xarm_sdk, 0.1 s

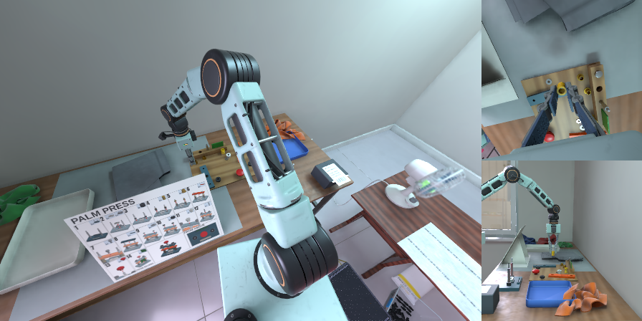R 545 252 114, 1 0 -100, 98 19 1, 21. Base. Camera -6 119 736, 62 -13 -78, -21 -98 0
arm.set_servo_cartesian([544.9, 251.7, 114.3, 179.6, -0.1, 100.9])
arm.set_gripper_position(126)
base.move(0.0, 0.0, 0.0)

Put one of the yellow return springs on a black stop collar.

arm.set_servo_cartesian([541.4, 240.2, 146.3, 179.9, -0.2, 100.8])
arm.set_gripper_position(0)
